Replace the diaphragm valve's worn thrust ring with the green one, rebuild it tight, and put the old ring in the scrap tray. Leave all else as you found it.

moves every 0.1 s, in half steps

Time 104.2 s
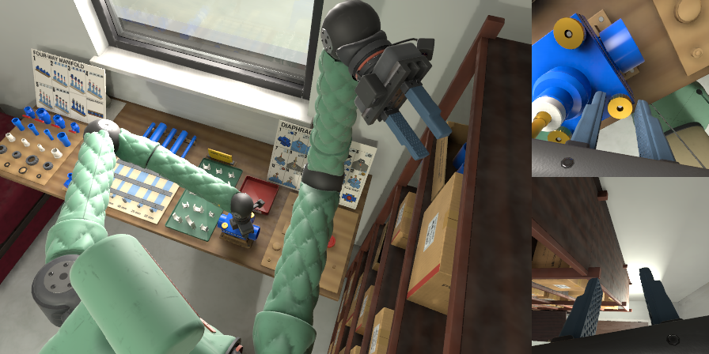C557 R559592326541513410519402495040e542708387 L484839409500600500533500406031e373732441

L500496498500528500500
hold
L501496496500494500500
L501496496500456500492
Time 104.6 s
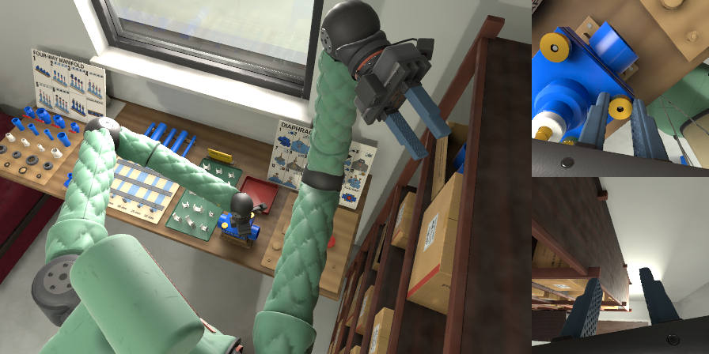C557 R559592326541513410519402495040e542708387 L484838409500600500522500403023e374732441

L501496496500414500500e493528493
L501496496500390500500
L501496496500384500500
L499496496500382500500
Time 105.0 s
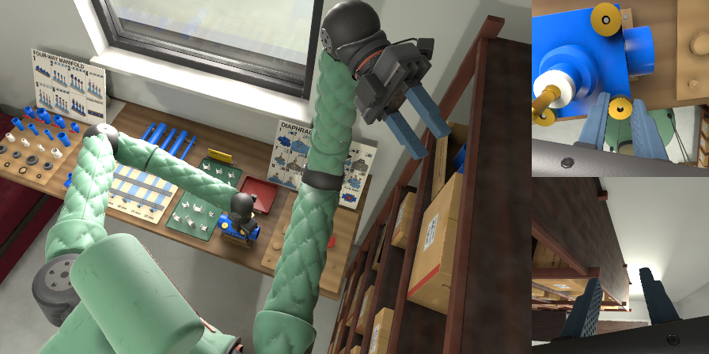C557 R559592326541513410519402495040e542708387 L484838409500600500582500442023e371738439

L501496496500386500500e488540488
L501496496500384500500
L501496496500384500500
L501496496500386500500
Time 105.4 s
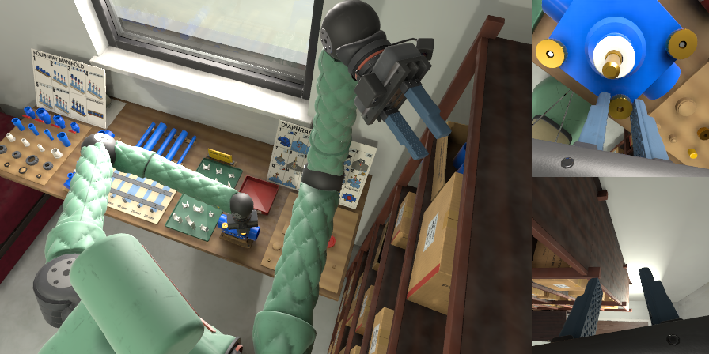C557 R559592326541513410519402495040e542708387 L484838409500600500599500513023e367747436

L501496496500386500500e489542484
L501496496500382500500
L503496496500384500500
L503496496500384500500e493540482
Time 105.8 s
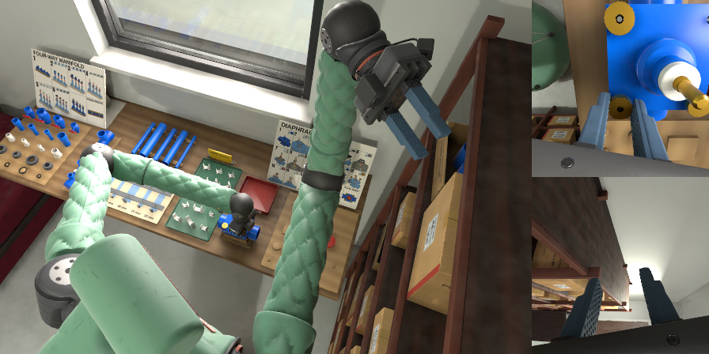C557 R559592326541513410519402495040e542708387 L484838409500600500547500588023e364756432

L501496496500384500500
L503496496500384500500
L503496496500382500500
L503496496500386498500e494540478
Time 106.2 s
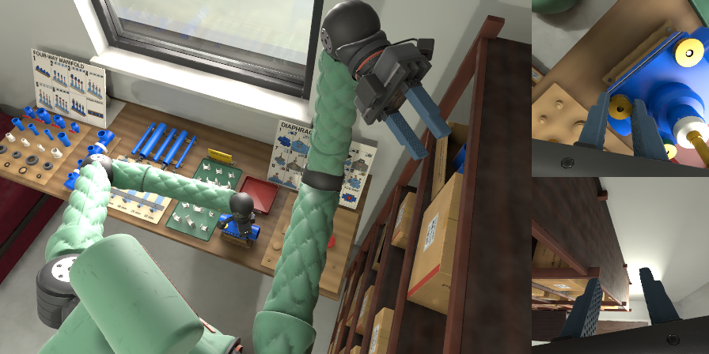C557 R559592326541513410519402495040e542708387 L484838409500600500464500593023e361765428

L501498496502384500500
L502496498502386500500
L500496498500382500500
L500496498500384500500e499544475
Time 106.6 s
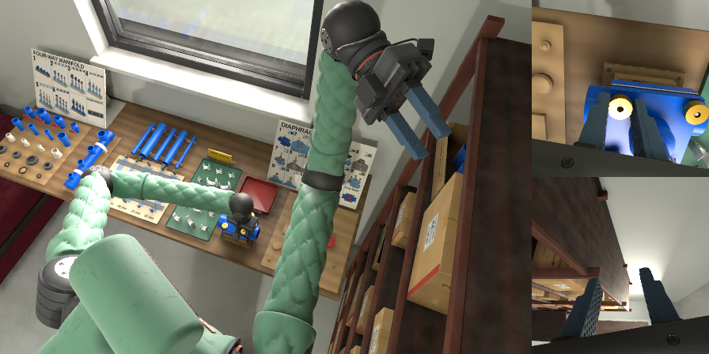C557 R559592326541513410519402495040e542708387 L484838409500600500406500534023e359774422

L500498498502382500500
L500498498502382500500
L500498498500378500500
L500496498500386500500e504544468
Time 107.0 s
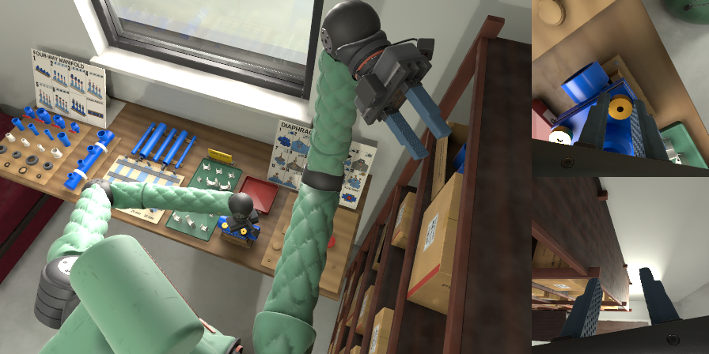C557 R559592326541513410519402495040e542708387 L484838409500600500414500450023e358784415

L500494498502422502500
L500492498502470502500
L501492496500494500500
hold
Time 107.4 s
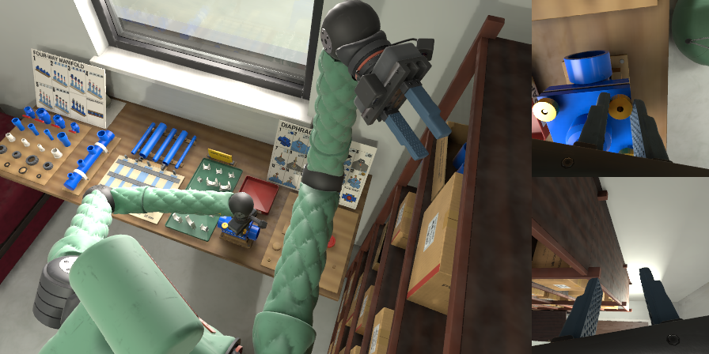C557 R559592326541513410519402495040e542708387 L484837409500600500436500423023e359788413

hold
L500472498
L505452497500506500500
L521454496500524500500
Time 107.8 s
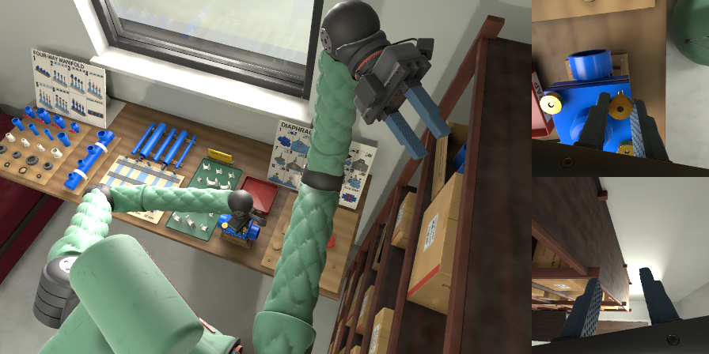C557 R559592326541513410519402495040e542708387 L484832409500600500435500424023e359786414

L542474492500546500500
L567498489500576502500
L586520488500600500500
L594534488500610500500
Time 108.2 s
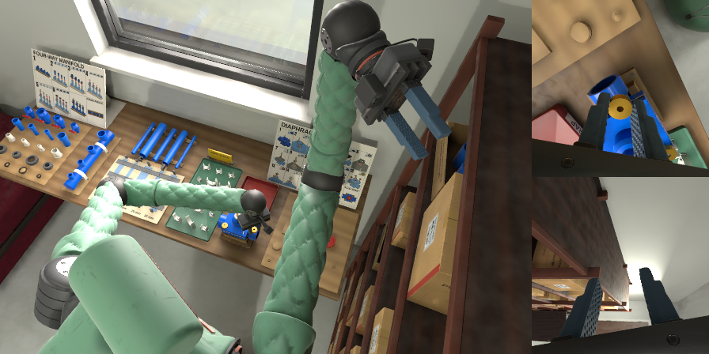C557 R559592326541513410519402495040e542708387 L497832407499600500406499466023e373783420

L596540488500614498500e600474532
L592540487500614498500
L590540487500616498500
L592540485500618498500
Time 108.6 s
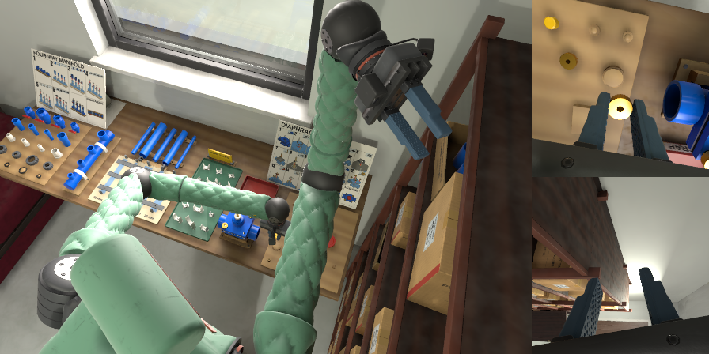C557 R559592326541513410519402495040e542708387 L517841405499600500413500549023e394778426

L592540487500614498500
L592540487500612498500
L594542488500614498500
L584540488500606500500
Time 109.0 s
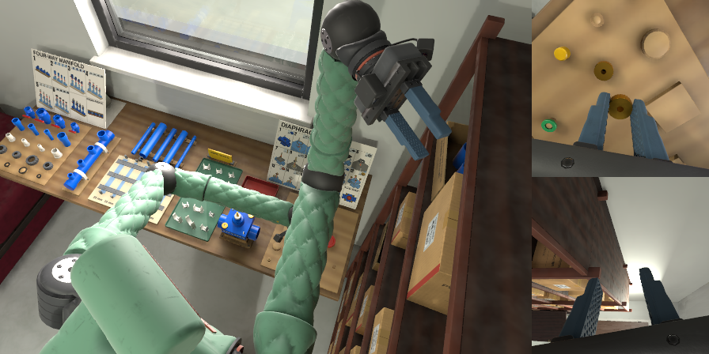C557 R559592326541513410519402495040e542708387 L534850403500600500468500595023e416773427

L569540489500588500500
L544546492500558498500
L519550496500526498500
L502534498500508498500
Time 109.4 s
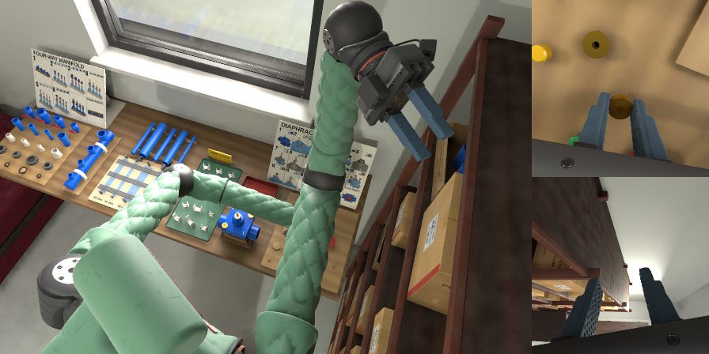C557 R560593326541513410519402495040e542708387 L547861401499600500523500597023e428772424

L498514498
hold
hold
hold
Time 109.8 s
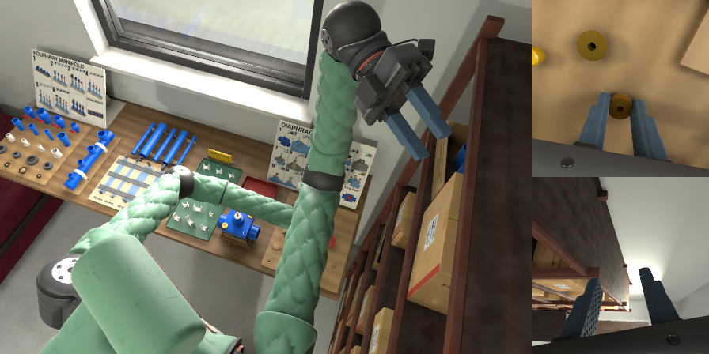C557 R559592326541513410519402495040e542708387 L547863401500600500524500597023e428773424

L498500498500500500515
L498500498500500500508
hold
L500496498
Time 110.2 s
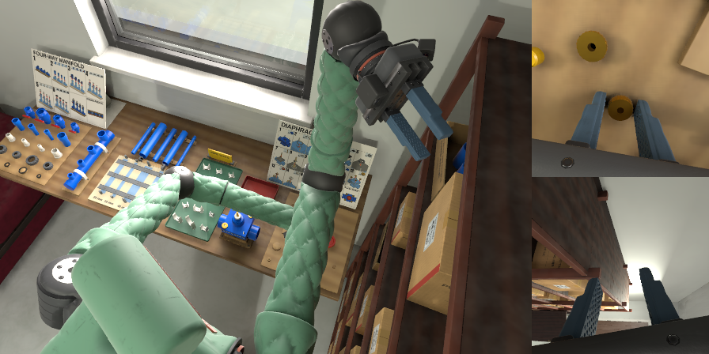C557 R559593326541513410519402495040e542708387 L547864401500600500524500597031e428773424

L500492498
L498472500500502500500
L494450501500508500500
L476444510500532500500
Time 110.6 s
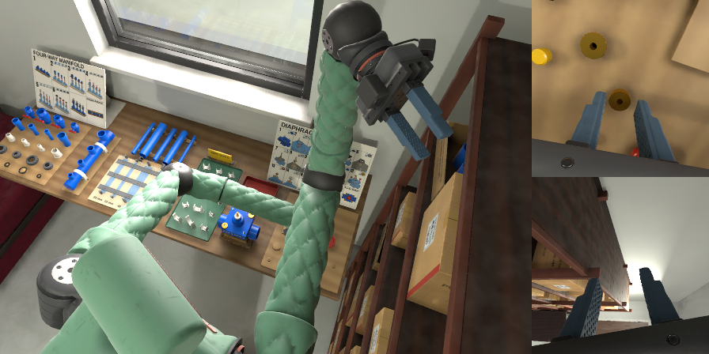C557 R559592326541513410519402495040e542708387 L546857402500600500529500596031e427771425

L453450520500560500500
L431454529500586500500
L420452535500604500500
L415450539500612500500
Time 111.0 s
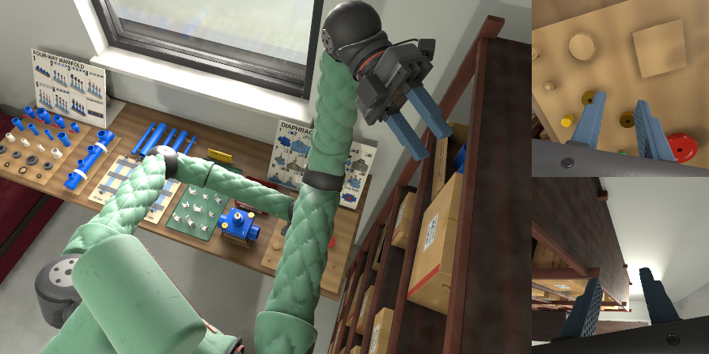C557 R559592326541513410519402495040e542708387 L532848408501600500582499557031e416758434

L416452537500612502500
L418454535500608502500
L420454535500606502500
L420454535500606502500
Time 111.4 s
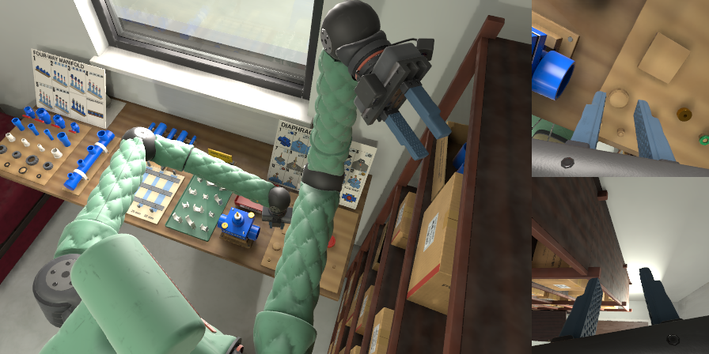C557 R559592326541513410519402495040e542708387 L514838417500600500598500481031e400743440

L422454534500604502500e440434515
L422456536500606502500e435434512
L424462534500604500500e436444506
L427474531500596502500
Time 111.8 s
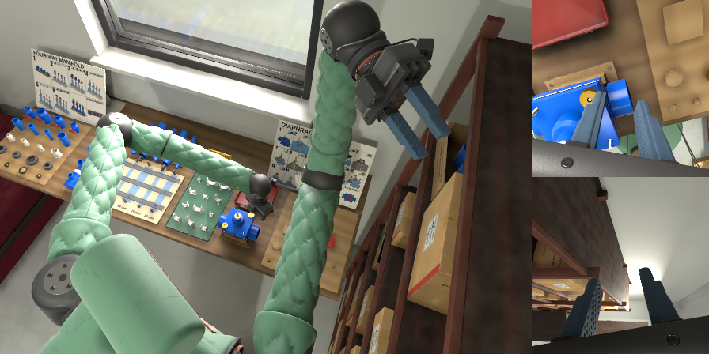C557 R559592326541513410519402495040e542708387 L498830425501600500557500418031e384728443

L445496522500570502500
L462520515500546502500
L483544505500522502500
L496550499
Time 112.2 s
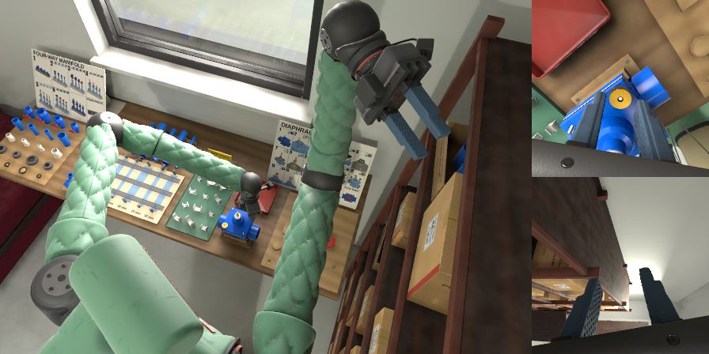C557 R559592326541513410519402495040e542708387 L491836427500600500531500405031e377727443

L503532496
L502512498
hold
hold
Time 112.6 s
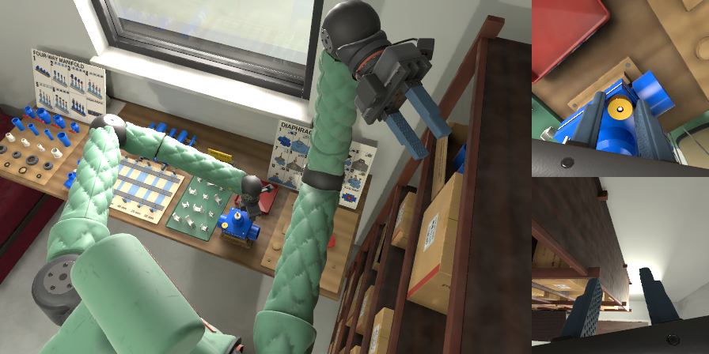C557 R559592326541513410519402495040e542708387 L491839428500600500531500405031e378729442

hold
hold
L500498498500500500484
hold
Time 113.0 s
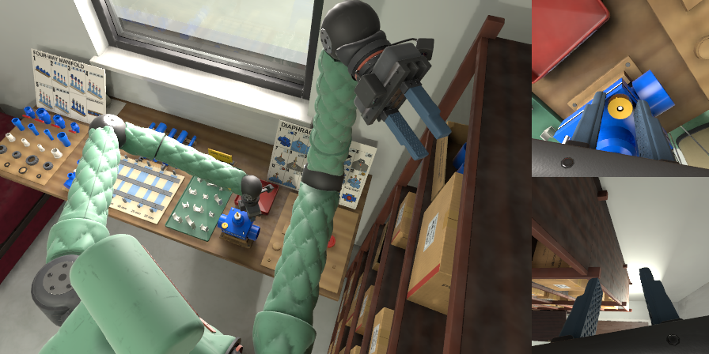C557 R559592326541513410519402495040e542708387 L491839428500600500531500405031e378729442

hold
hold
R501498494 L501496496502486500500
L501496496502444500500
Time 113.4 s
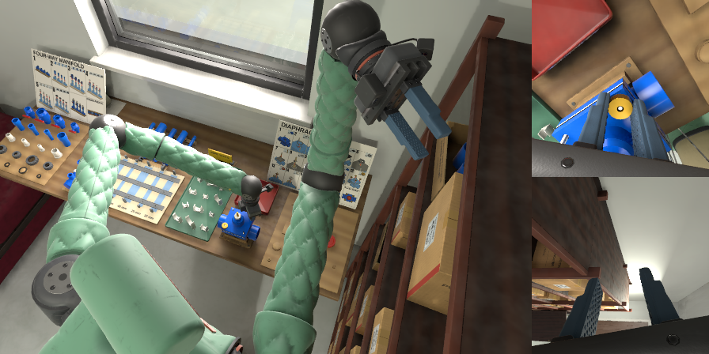C557 R559592326541513410519402495040e542708387 L491839428500600500539500408023e378730442

L500496498500404500500
L500496498500386498500e493532493
L500496498500386498500
L501496496500386500500
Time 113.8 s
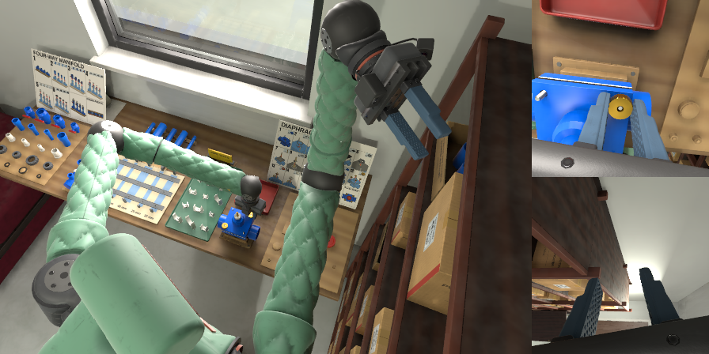C557 R559592326541513410519402495040e542708387 L491839428500600500594500466023e375735441

L501496496500384500500
L501496496500384500500e496534491
L501496496500386500500
L501496496500384500500
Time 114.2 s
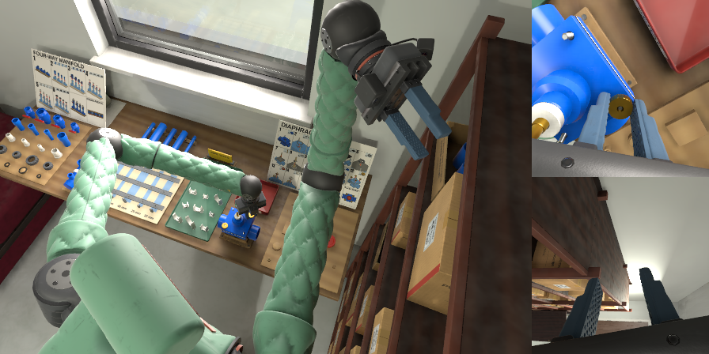C557 R559592326541513410519402495040e542708387 L491839428500600500588500548023e373742439

L501496496500382500500
L501496496500382500500
L500496498502386500500e498532489
L500496498502382500500
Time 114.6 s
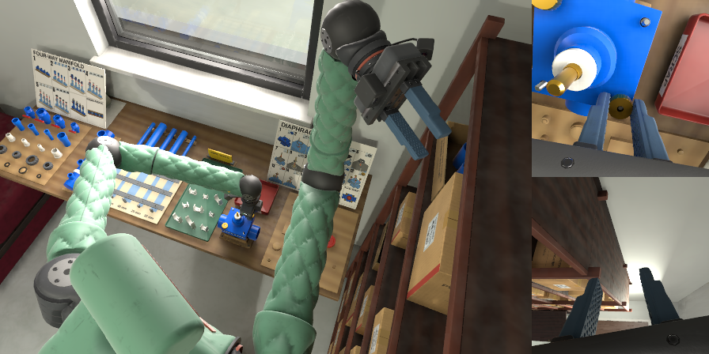C557 R559592326541513410519402495040e542708387 L491839428500600500520500598023e370749436

L501496496500382500500
L501496496500386500500
L501496496500384500500e501536486
L501496496500384500500
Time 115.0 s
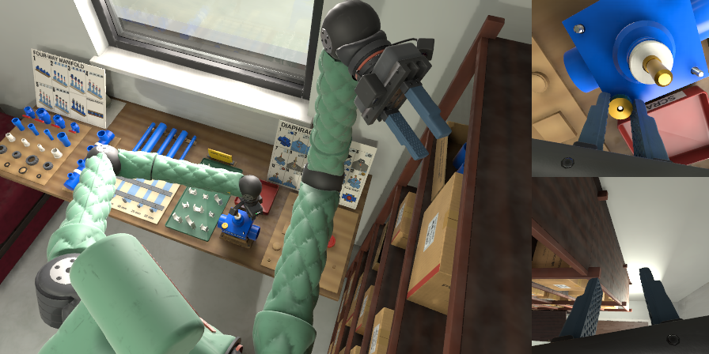C557 R559592326541513410519402495040e542708387 L491839428500600500440500580023e368757433

L503496496500386500500
L501496496500382500500
L501496496502384500500e503538484
L501496496502384500500
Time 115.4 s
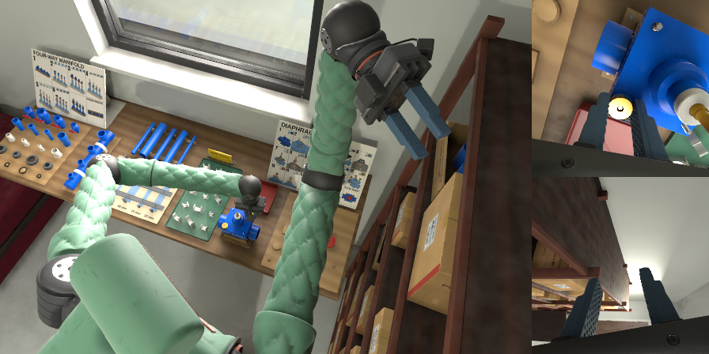C557 R559592326541513410519402495040e542708387 L491839428500600500400500507023e366765429

L503496496500384500500
L500496498500384500500
L500498498500386500500e506538481
L501498496500392500500
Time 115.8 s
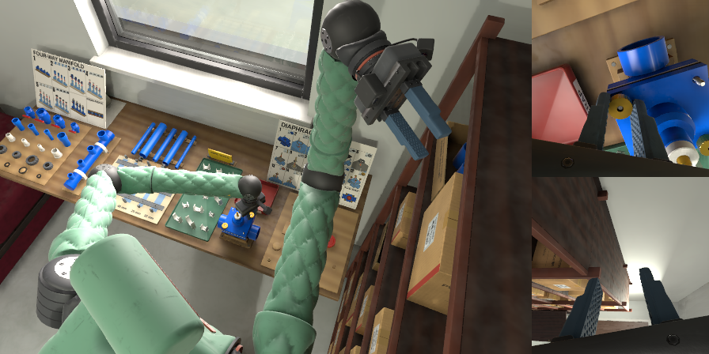C557 R559592326541513410519402495040e542708387 L491839428500600500429500430023e365773425

L501496496500432500500
L501496496500474500500
hold
hold
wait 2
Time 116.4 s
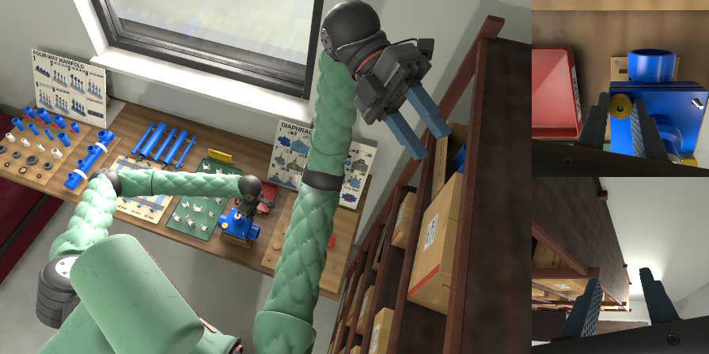C557 R559592326541513410519402495040e542708387 L491839428500600500444500417023e365776423

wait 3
L501496496500500500515
L501496496500500500508
hold
L500496498
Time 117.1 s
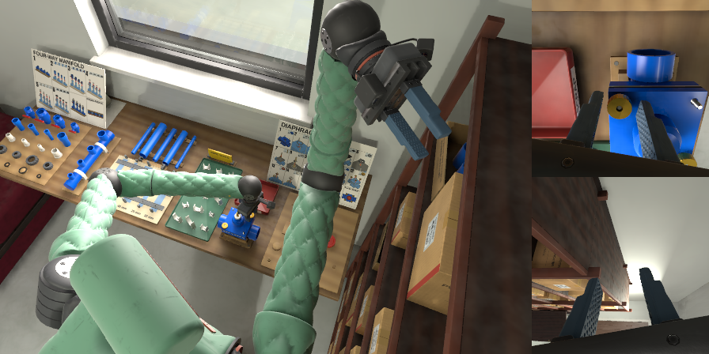C557 R559592326541513410519402495040e542708387 L491839427500600500444500417031e365776423

hold
hold
L500498498502526500500
L500496498502572500500
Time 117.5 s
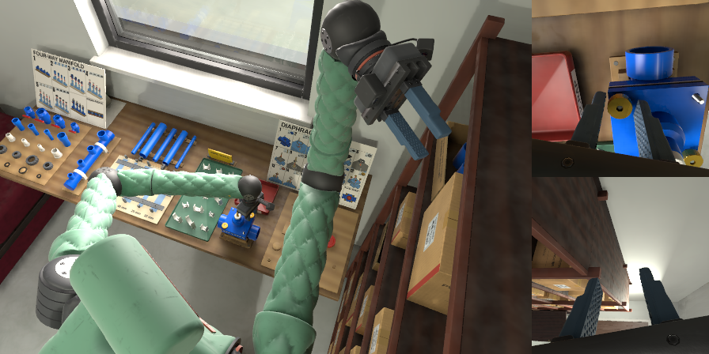C557 R559592326541513410519402495040e542708387 L491839427500600500433500426031e365776423

L500496498500602500500
L500496498500614500500e512458525
L500496498500614500500
L500496498500616500500
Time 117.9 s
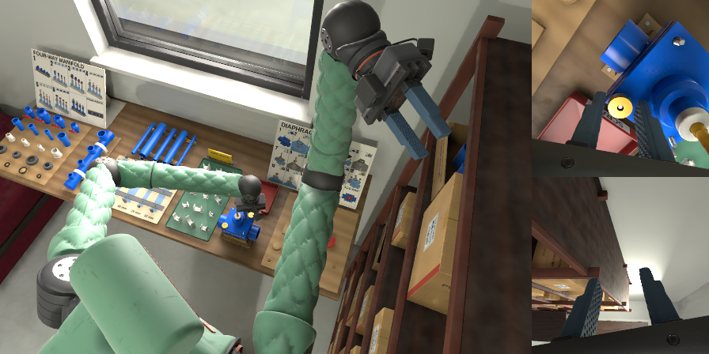C557 R559592326541513410519402495040e542708387 L491839428500600500401500489031e366767428

L501498496500614500500
L501496496500614500500e514462521
L500496498500614500500
L500496498500616500500
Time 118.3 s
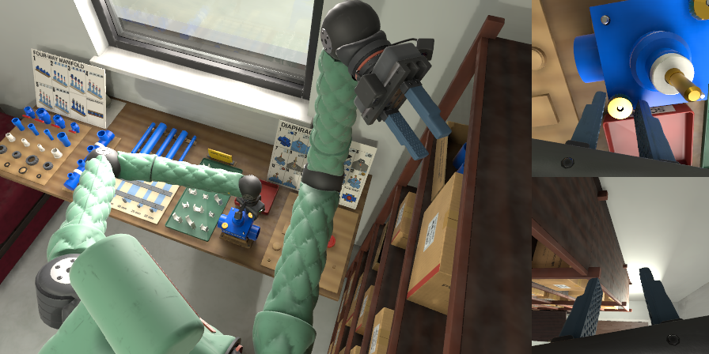C557 R559592326541513410519402495040e542708387 L491839428500600500433500575031e367759432

L501496496500616500500
L501496496500616500500e517464518
L500496498500614500500
L502496498500614500500
